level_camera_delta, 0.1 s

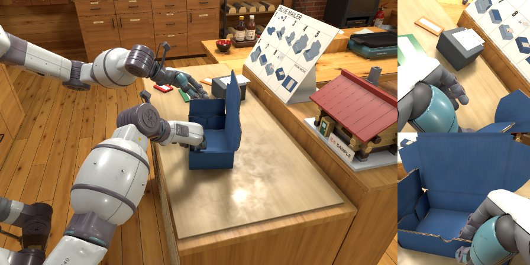R -34 558 737, 1 84 55, 100 0 -2, 0, tips 21 48 152, 30 65 154, 6 66 154. L 5 494 922, 71 57 -41, -26 -33 -91, 44, tips 21 -26 153, 30 -90 154, 6 -90 154. Base. Camera 1388, 0 57 82, 100 1 0

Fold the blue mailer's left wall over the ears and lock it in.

R499504501500500501500t503525490i499485493m500489494 L500500488499497508501t500501500 B500500500
